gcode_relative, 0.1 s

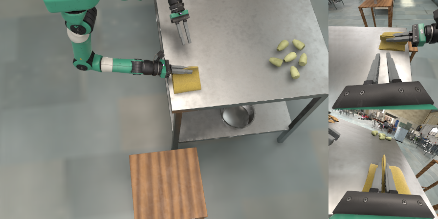R 416 -258 865, 97 -5 -23, 0 -97 23, 6. L 419 -128 906, 18 -83 -53, -98 -22 0, 18. Base. Camera 196 -1057 2316, 5 39 -92, 99 -12 1

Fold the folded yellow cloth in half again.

T1 G91 G1 X1.7 Y2.6 Z-0.1 A0.0 B0.0 C0.0 S5.5
